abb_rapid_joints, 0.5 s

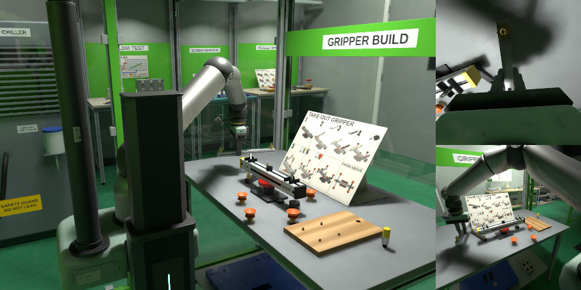R joints 71 52 31 72 -27 62 -112, 422 -513 101, 0 -1 -100, 96 -26 0, 19. Torso joints 520. Base. Camera -831 186 518, 87 -42 -26, -44 -90 -1
MoveAbsJ [70.5,52.0,30.8,72.4,-27.2,62.4,-111.9], vmax, fine, tool0;
g_MoveTo 19.3;
Set_torso [520.1];
Set_base [0.0,0.0,0.0];

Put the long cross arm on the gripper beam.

MoveAbsJ [85.3,36.3,37.5,91.4,-24.3,60.9,-127.5], vmax, fine, tool0;
g_MoveTo 0.0;
Set_torso [521.7];
Set_base [-0.2,0.0,0.0];
